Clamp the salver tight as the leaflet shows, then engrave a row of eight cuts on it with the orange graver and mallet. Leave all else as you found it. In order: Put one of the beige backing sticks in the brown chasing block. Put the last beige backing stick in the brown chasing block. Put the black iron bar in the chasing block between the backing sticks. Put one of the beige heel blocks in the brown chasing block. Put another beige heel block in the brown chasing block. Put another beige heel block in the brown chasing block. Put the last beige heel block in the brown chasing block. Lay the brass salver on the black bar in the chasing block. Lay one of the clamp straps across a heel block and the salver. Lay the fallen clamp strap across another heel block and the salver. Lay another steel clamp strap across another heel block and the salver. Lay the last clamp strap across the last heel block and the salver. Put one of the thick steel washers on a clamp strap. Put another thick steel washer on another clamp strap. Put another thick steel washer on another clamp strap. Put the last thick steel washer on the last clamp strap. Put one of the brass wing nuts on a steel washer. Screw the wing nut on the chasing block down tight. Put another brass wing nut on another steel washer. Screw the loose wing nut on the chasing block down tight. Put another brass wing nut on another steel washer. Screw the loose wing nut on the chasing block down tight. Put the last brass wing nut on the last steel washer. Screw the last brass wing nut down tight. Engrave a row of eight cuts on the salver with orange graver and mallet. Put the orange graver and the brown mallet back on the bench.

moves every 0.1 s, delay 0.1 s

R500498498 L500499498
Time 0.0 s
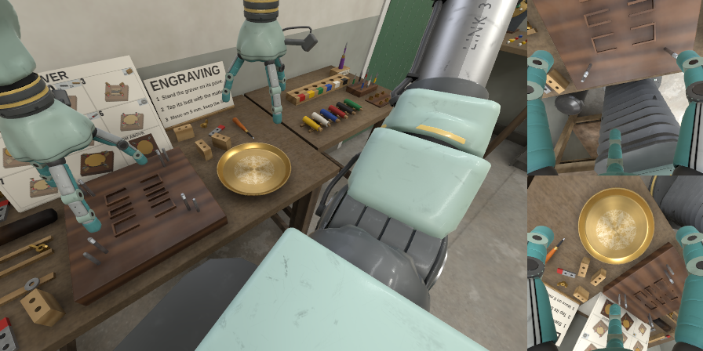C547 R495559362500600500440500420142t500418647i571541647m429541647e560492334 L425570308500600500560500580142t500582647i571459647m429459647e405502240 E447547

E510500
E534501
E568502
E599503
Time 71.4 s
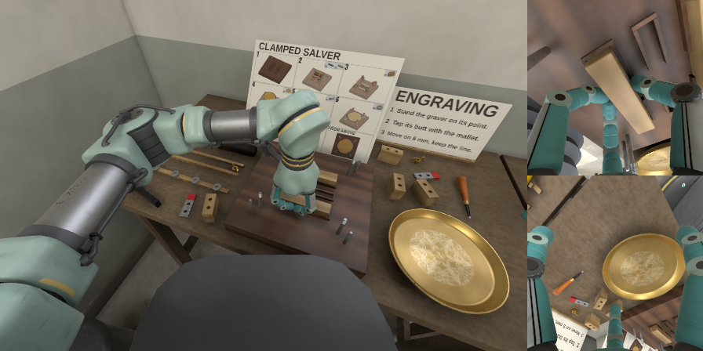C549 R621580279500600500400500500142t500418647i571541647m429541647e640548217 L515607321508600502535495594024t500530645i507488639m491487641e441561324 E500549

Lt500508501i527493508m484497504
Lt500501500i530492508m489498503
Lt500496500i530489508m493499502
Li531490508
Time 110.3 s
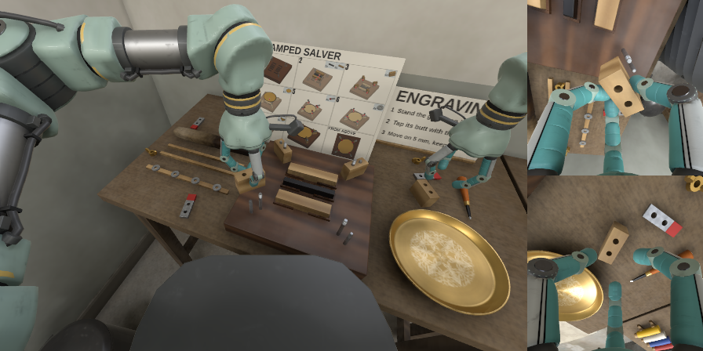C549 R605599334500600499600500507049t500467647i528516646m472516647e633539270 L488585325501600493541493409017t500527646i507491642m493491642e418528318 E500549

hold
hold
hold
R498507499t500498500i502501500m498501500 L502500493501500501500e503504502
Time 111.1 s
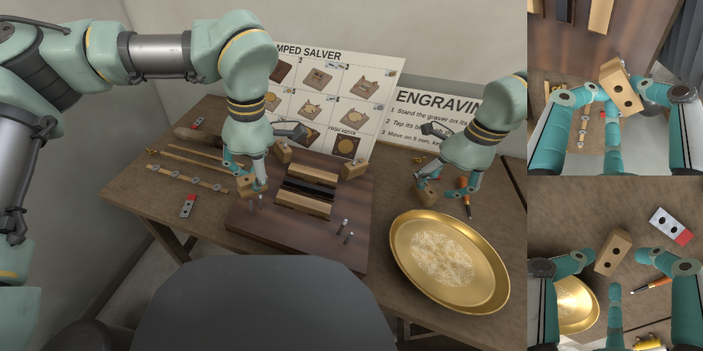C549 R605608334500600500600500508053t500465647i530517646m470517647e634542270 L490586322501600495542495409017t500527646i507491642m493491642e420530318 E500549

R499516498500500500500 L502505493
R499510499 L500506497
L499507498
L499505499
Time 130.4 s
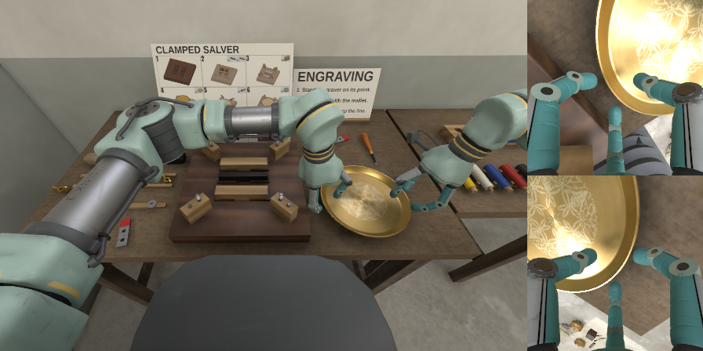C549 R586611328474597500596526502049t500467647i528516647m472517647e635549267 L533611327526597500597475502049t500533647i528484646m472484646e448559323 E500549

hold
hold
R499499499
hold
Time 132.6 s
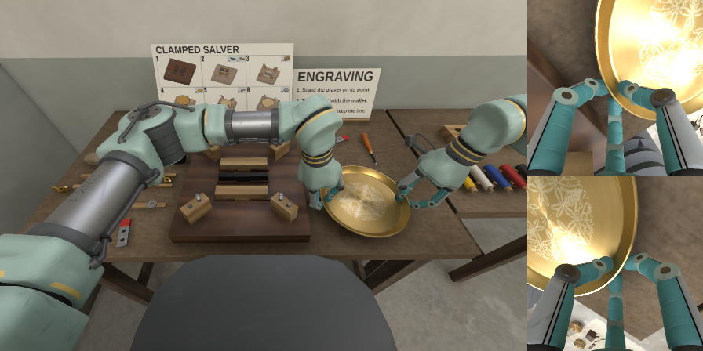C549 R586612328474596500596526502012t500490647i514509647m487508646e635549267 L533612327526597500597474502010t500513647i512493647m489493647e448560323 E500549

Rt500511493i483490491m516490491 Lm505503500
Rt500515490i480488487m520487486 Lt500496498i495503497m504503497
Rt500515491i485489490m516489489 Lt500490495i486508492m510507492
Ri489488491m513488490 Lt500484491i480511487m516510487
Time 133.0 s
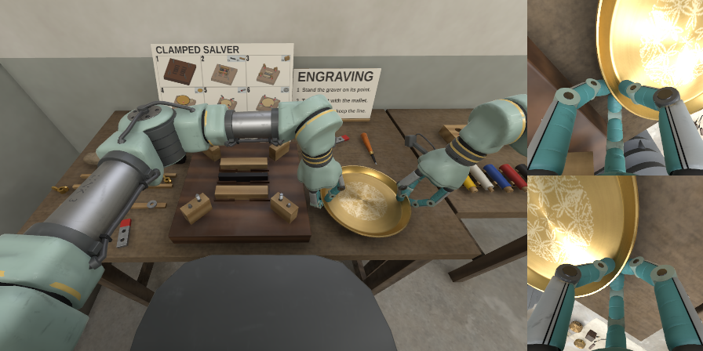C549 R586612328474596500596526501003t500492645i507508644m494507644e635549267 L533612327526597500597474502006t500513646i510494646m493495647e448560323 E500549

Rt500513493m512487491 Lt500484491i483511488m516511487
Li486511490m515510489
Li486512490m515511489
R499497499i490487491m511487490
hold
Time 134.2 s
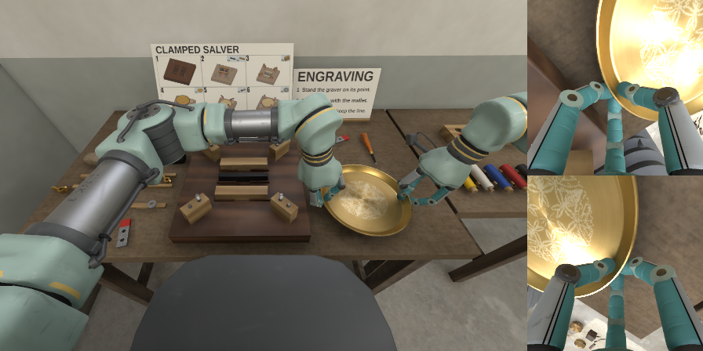C549 R586610328473596500596527501002t500491645i507507645m494506645e635548266 L533610327526597500597474502001t500511645i506495645m494496645e448557323 E500549

R499461499 L499462499
R499457499e498492504 L499457498e503476500
R499458499i492486492m509485491e497487505 L499458498
R498463499e497485504 L499463498
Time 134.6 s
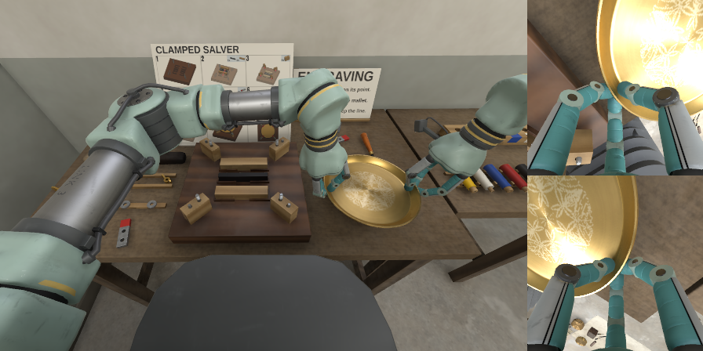C549 R586598328474596500596526501002t500491646i507506645m494506645e635545266 L533598327526597500597474502001t500512645i506496645m494496645e448550323 E500549

R498475499e497489505 L499474499
R498486499i493486492e498495504
R499494499e498497504 Li489514489
Re499498502
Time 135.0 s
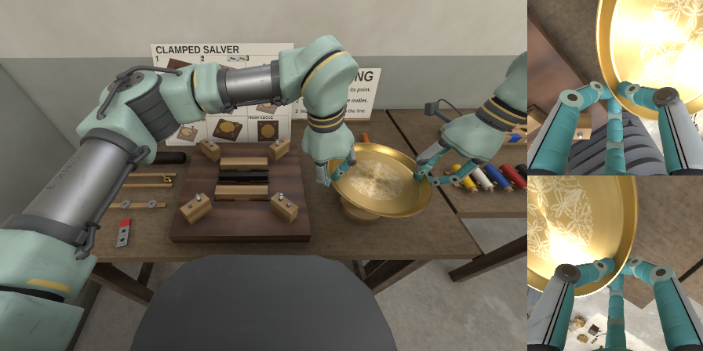C549 R586591328474596500596526501002t500491646i507506645m493506645e635542267 L533591327526597500597474502001t500512645i506496645m494496645e449546323 E500549

hold
Ri494485493m508484491
Lt499485492i490515490m512513490
R495494499 L495495499
R489488500 L489488500
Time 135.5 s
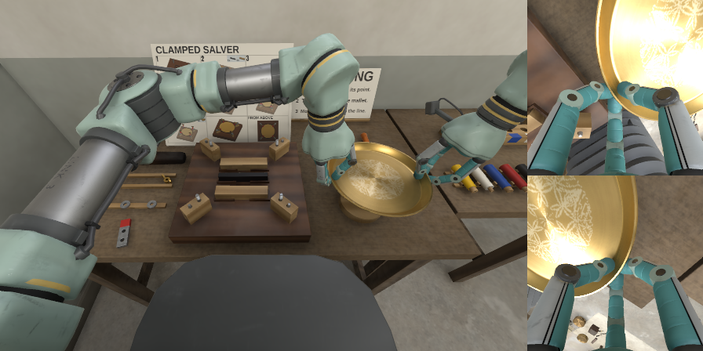C549 R586591328474596500596526501002t500491646i507506645m493506645e635542267 L533591327526597500597474502001t500512645i506496645m494496645e448546323 E500549

R477485502 L478485502
R462487505t499515491i495485493m507484491 L463487505
R450492507 L451492508
R442496508 L443496509
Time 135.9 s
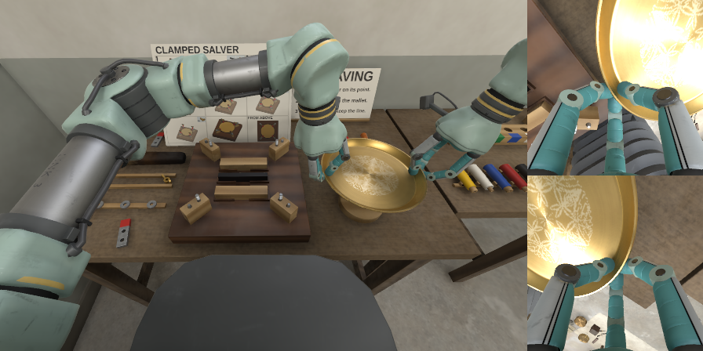C549 R578587330474596500596526501002t500491645i507506645m493506645e631540273 L525587329526597500597474502001t500512645i506496645m494496645e438543323 E500549

R439498508 L440498509t499485492i491515491m511513490
R438498508 L439498508
R438498508 L439499508
R438498508 L439499508
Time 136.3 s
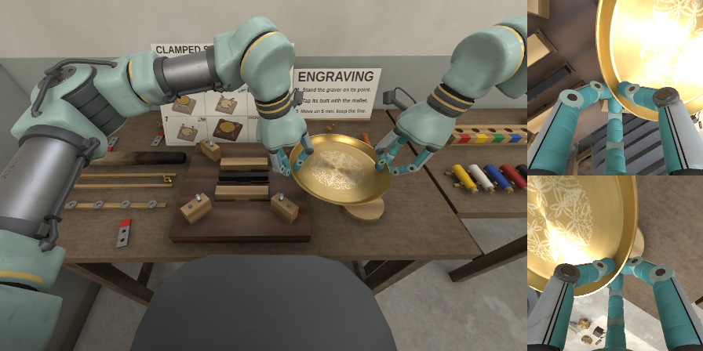C549 R559587333474597499597526501002t500491645i507506645m493505645e623538286 L506587332526597500596474502001t500511645i506496645m494496645e420543321 E500549

R438499508 L439499509e447503483
R438499508 L438498509e449505481
R438499508 L438498509t499485492i492516491e452503479
R438498509 L438498509
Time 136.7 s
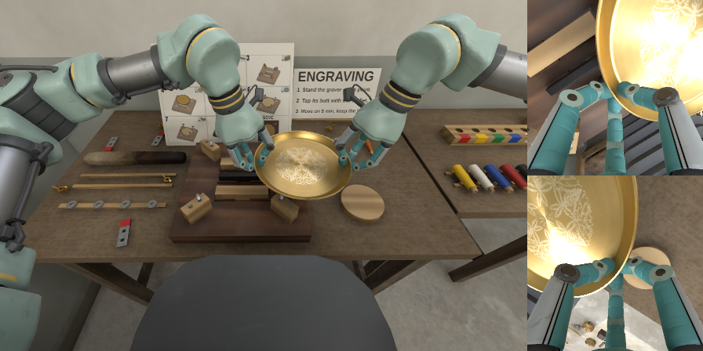C549 R539587336474597499597526501002t500491645i507506645m493505645e611537299 L486587335526597500596474502001t500511645i506496645m494496645e403544314 E500549

R439498508 L439499508
R440499508 L441499508
R446501507 L447501507t499485492m510514490
R456504505 L457504506
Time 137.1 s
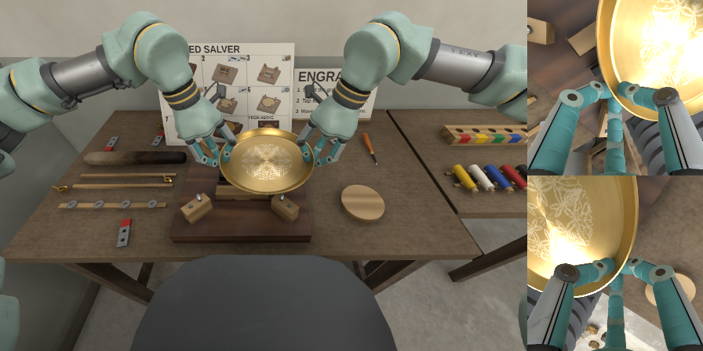C549 R520587339474597499597526501002t500491645i507506645m493505645e596537310 L467587338526596500596474502001t500511645i507496645m494496645e389544305 E500549

R470510503 L470510504
R483516502 L484517502
R493521500 L494522500
R498523499 L499523499
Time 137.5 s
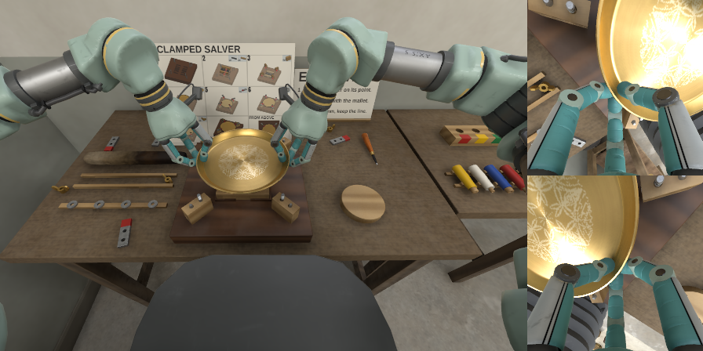C549 R510591340474597499597526501002t500491645i507506645m493505645e590540314 L457591340526596500596474502001t500511645i507496645m494496645e384547302 E500549

R501519499 L501519499
hold
hold
hold
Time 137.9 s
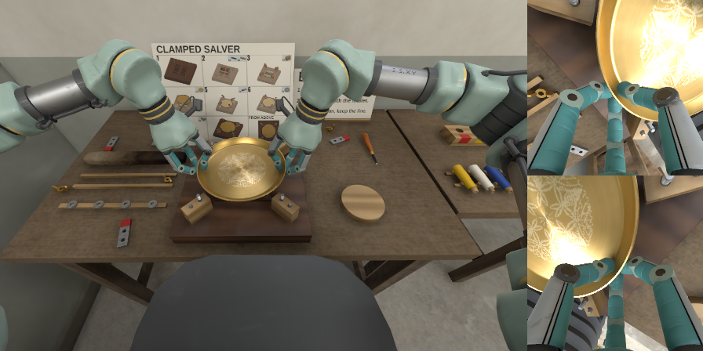C549 R509597340474597499597526501002t500491645i507506645m493505645e590543315 L456597340526597500597474502001t500511645i507496645m494496645e383550301 E500549

hold
R502502499 L503503499
R503506499 L503506499
R503508499 L503508499t499484491i493515491m510515490
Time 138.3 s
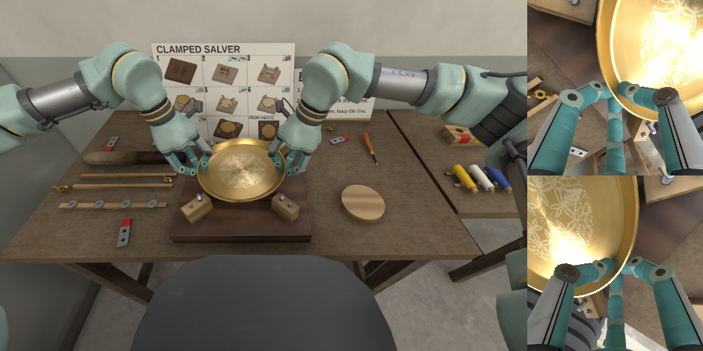C549 R509598340474597499597526501002t500491645i507506645m493505645e590543315 L456598340526597500597474502001t500511645i507496645m494496645e383550301 E500549

R502508499 L503508499
R502507500 L502508499
R502506499 L502507499
R502504499 L502505499
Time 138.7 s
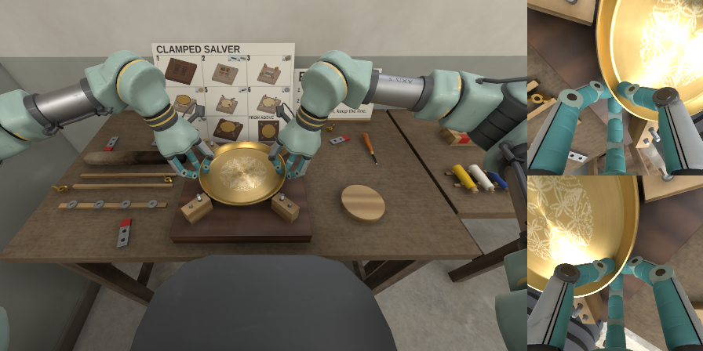C549 R510601340474597499597526501002t500491645i507506645m493505645e590545315 L457601340526597500597474502001t500511645i507496645m494496645e383552301 E500549

hold
R501500499
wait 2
R501499499t499508496i497494497m505493496 Lt499492496i495506496m506507495
R501500499t500499500i500499500m500499500 L502500499t500501500i499500500m501500500
Rt500498500i501501500m499501500 Lt500502500i501499500m499499500
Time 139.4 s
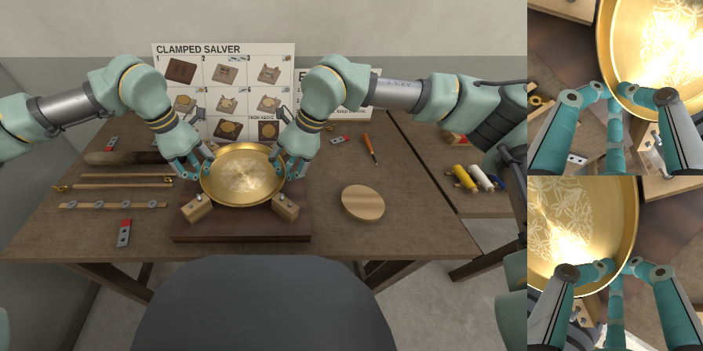C549 R510602340474597500597526501003t500491645i507507645m493506645e590546315 L457601340526597500597474502002t500511645i507495645m494496645e383552301 E500549

Rt500497500i503500500m497500500 Lt500503500i503500500m497499500
Rt500496500i504501500m496501500 Lt500504500i504499499m496499499
Rt500491500i509503500m491503500 Lt500509501i510496500m490496500
Rt500480501i517508501m483508501 Lt500517501i519491501m482491501
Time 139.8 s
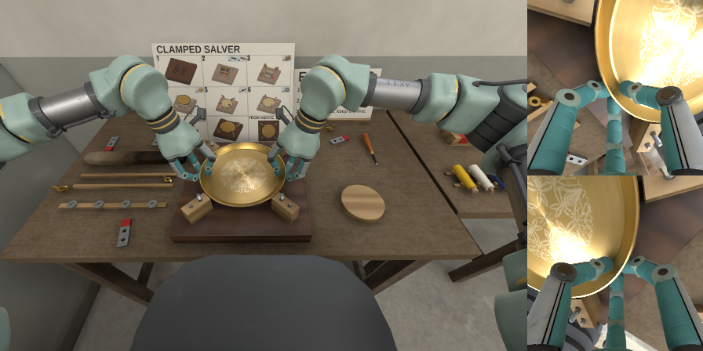C549 R510602341474597499597526501010t500487645i510508645m490508645e590546315 L457602340526597500597474502010t500515645i510493645m491494645e383552302 E500549

Rt500482501i517508501m483508501 Lt500516501i517491501m482490501
Ri512506501 Li512493501
hold
hold
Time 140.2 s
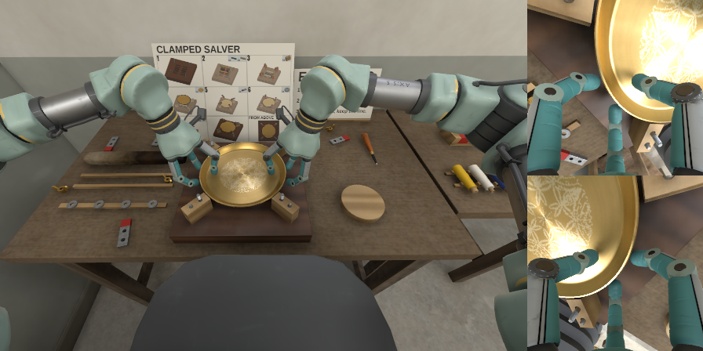C549 R510602341474597499597526501047t500468646i527516646m473515646e590546315 L457602340526597500597474502047t500532646i527484646m473484646e383552302 E500549

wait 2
R501498499
R501493499 L500491499
R501483499 L500480499
R504474500500500499500 L495466503500500504500
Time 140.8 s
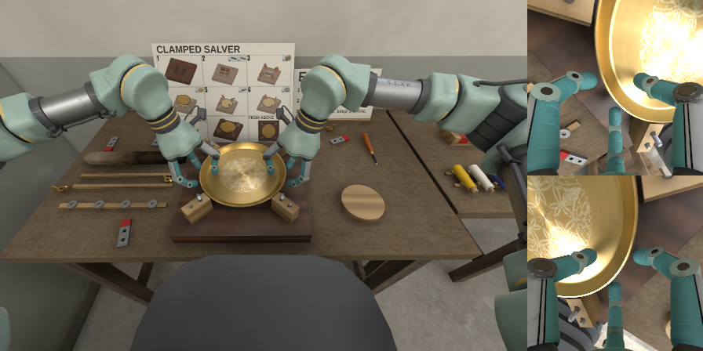C549 R510601341474597499597526501049t500467646i528516646m472516646e590545315 L457601340526597500597474502050t500533646i528484647m471483646e383551302 E500549

R510467503500500496500 L485457509500500512500
R521464508500500490500 L477456515500501518500
R534464513500500484500 L474460517500500521500
R540467515500500481500 L479471514500500518500
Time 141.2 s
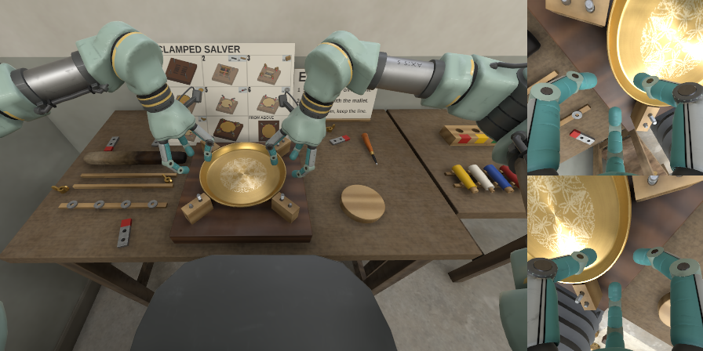C549 R514591342480598499598520501049t500467646i528516646m472516646e590534314 L452588344513599500599487501050t500533646i528484647m471483646e388537304 E500549

R536473513500500483500 L487482508
R526481509501500487500
R514489504
L500499499500500501500
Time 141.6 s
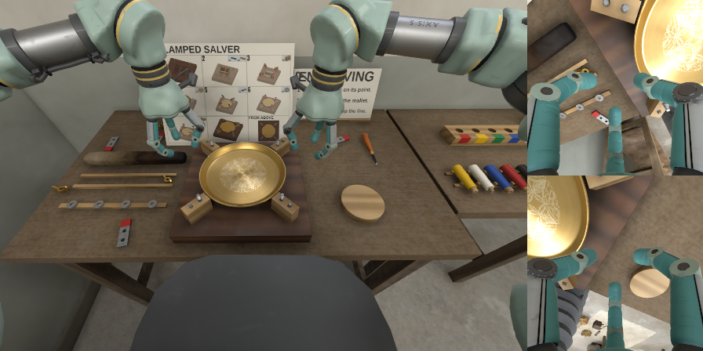C549 R526583347498600500600502501049t500467646i528516646m472516646e588524312 L447583347501600500600499502050t500533646i528484647m471483646e390531305 E500549

L500499499
hold
hold
hold
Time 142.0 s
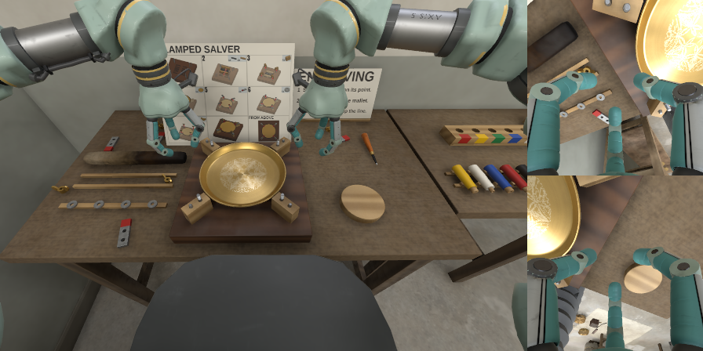C549 R526583347500600500600500501049t500467646i528516646m472516646e588524312 L447583347500600500600500502050t500533646i528484647m471483646e391531305 E500549

hold
R501500499 L502499499
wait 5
Lt500507502i506496502m494497502
Lt500523504i520489504m480489504
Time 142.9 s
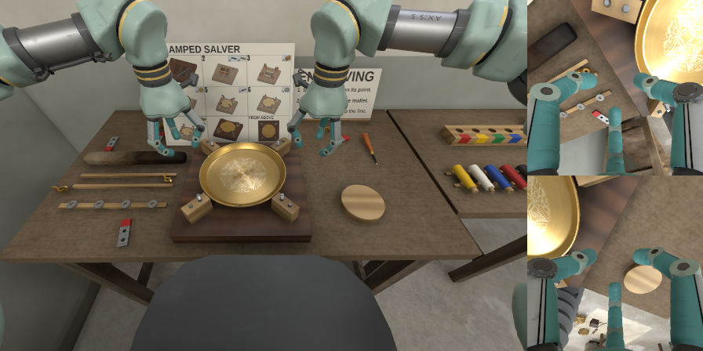C549 R527583347500600500600500501049t500467646i528516646m472516646e588524312 L447583347500600500600500502050t500533647i528483647m471483646e391531305 E500549

Lt500539503i531482503m470483503
Lt500540498i533481498m465479498
Li525485496m475485496
Lt500512496
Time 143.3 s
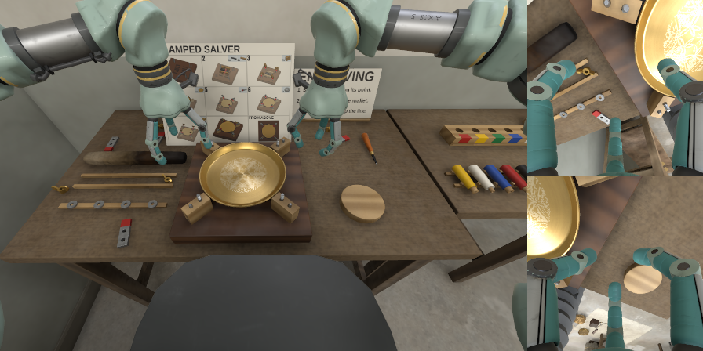C549 R527583347500600500600500501049t500467646i528516646m472516646e588524312 L447583347500600500600500502129t500575649i561465649m438464649e391531305 E500549

hold
Li502499499
Ri501500500 Lt500501500
Rt500493502i507504502m493504502
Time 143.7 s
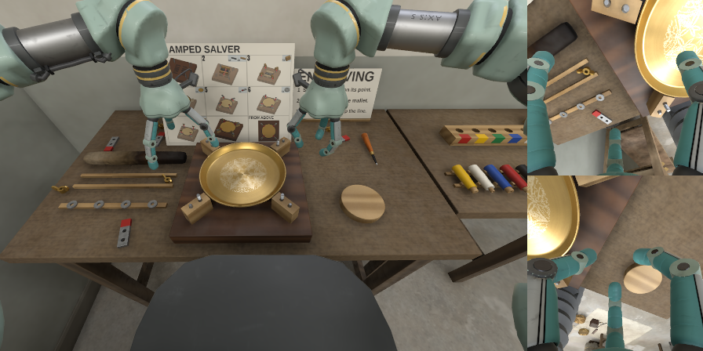C549 R527583347500600500600500501049t500467646i528516646m472516646e588524312 L447583347500600500600500502142t500582646i570459647m430459647e391531305 E500549

Rt500477504i520511504m480512504
Rt500461502i533519502m467519502
Rt500460498i533519498m465520498
Ri525514496m475514496
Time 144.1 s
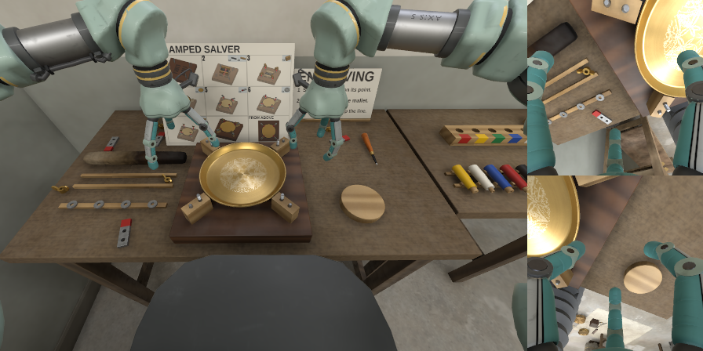C549 R527583347500600500600500501107t500437650i552530651m448530650e588524312 L447583347500600500600500502142t500582647i571459647m430459646e391531305 E500549

hold
Rt500496499
hold
Rm499501500 B500500499
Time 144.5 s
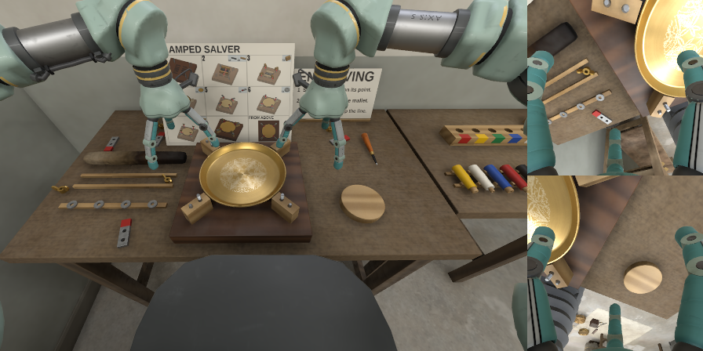C549 R527583347500600500600500501142t500418647i571540647m430540647e588524312 L447583347500600500600500502142t500582647i571459647m430459646e391531305 E500549

B500502492
B501506477
B502511460
B502514446
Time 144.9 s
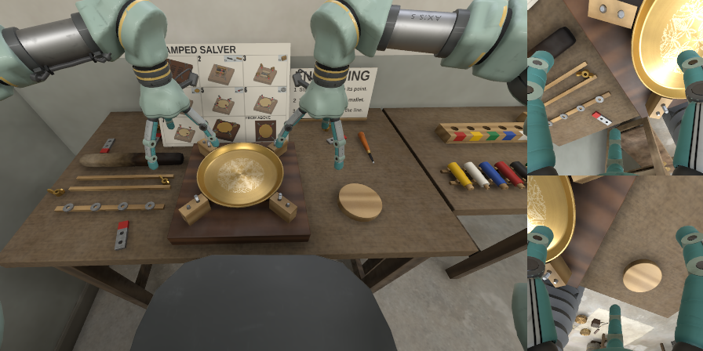C549 R526583347500600500600500501142t500418647i571540647m428541647e588524310 L447583347500600500600500502142t500582647i571459647m430459646e391531307 E500549

R500499499 B502516437
B502517434
B503517436
B502515444
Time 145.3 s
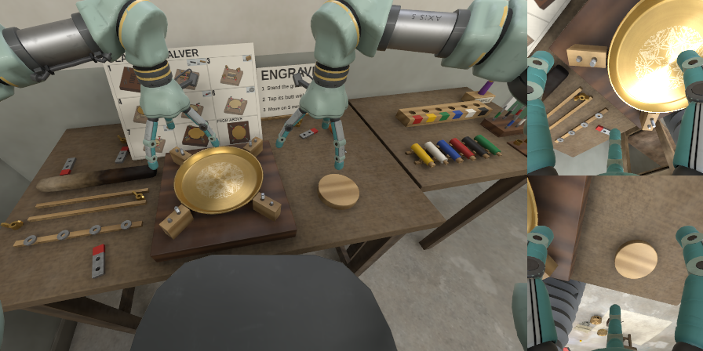C549 R527583347500600500600500501142t500418647i571540647m429541647e589524310 L447583347500600500600500502142t500582647i571459647m430459646e392531307 E500549

B502511457
B501507473
hold
L501498499
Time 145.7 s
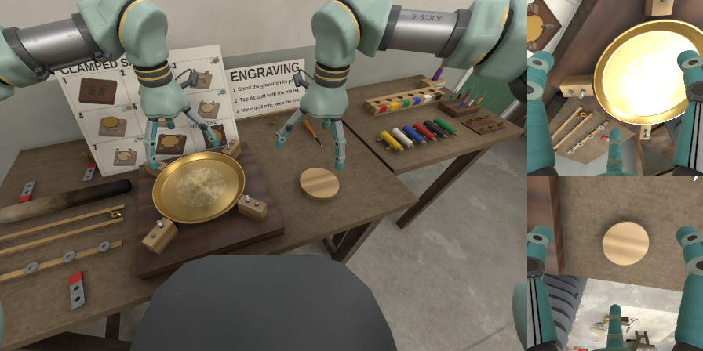C549 R527583347500600500600500501142t500418647i571540647m429541647e588524311 L447583347500600500600500502142t500582647i571459647m430459646e391531305 E500549

hold
hold
hold
L492489499t500494500i495503500m505503500
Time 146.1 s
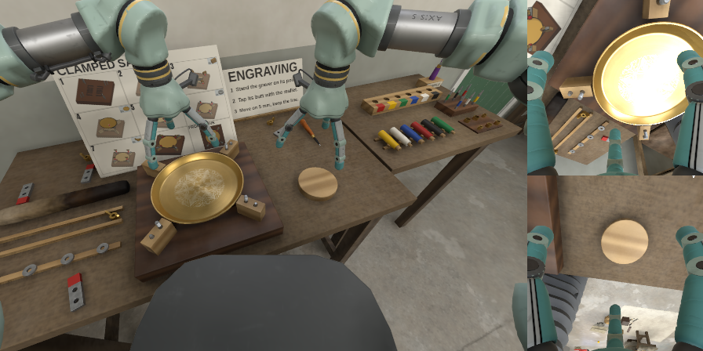C549 R527583347500600500600500501142t500418647i571540647m429541647e588524312 L447583347500600500600500502142t500582647i571459647m430459646e391531305 E500549

L483477500500499501500t500488500i490506500m511506500
L468462500500498501500t500488500i490506500m510506500
L456455501500497502500t500491500i491506500m510506500
L442460501500496502500t500494500i491506500m510506500
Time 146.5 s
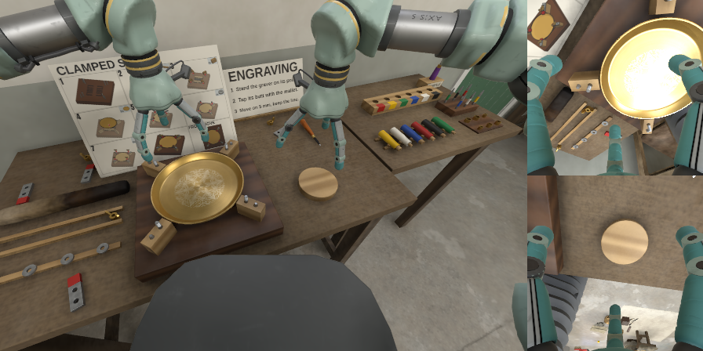C549 R527583347500600500600500501142t500418647i571540647m429541647e588524312 L440575347499600500600501503123t500570647i560465647m440465647e387525300 E500549

L433472502500496502500t500495500i490506500m510506500
L426485503500496503500t500494500i490505500m510506500
L423493503500497503500t500493500i496502500m504502500
L422497503500497503500t500492500i496502500m504502500
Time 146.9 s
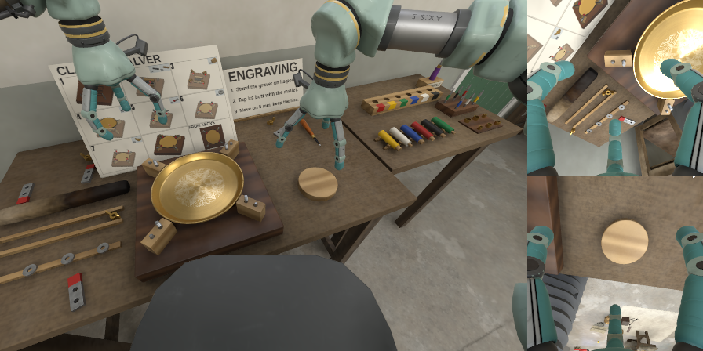C549 R527583347500600500600500501142t500418647i571540647m429541647e588524312 L418566349497600500600503508101t500563647i549472647m452472647e379521291 E500549

L422498502500497503500t500492500i497502500m502501500
L422498503500496503500t500501500i496503500m505503500
L422499503t500496500i488507499m512507499
L422502503500497503500t500497500i499500500m499500500
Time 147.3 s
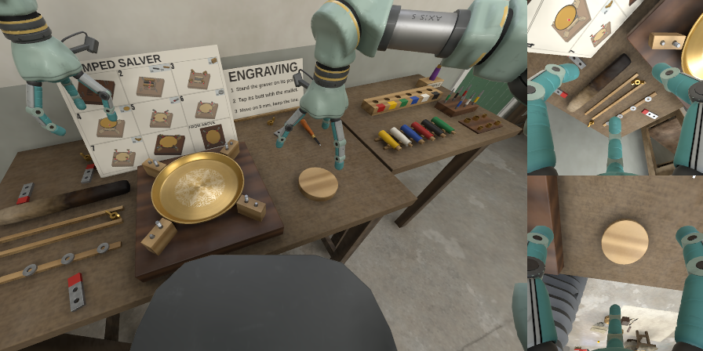C549 R527583347500600500600500501142t500418647i571540647m429541647e588524312 L392566350495600499599505511091t500557647i546474647m455474647e374521284 E500549

L425508502500496503500t500494500i496502500m503502500
L433523502500496503500t500499499i505497500m494497500
L443540501500496503500
L456557501500496503500t500501500
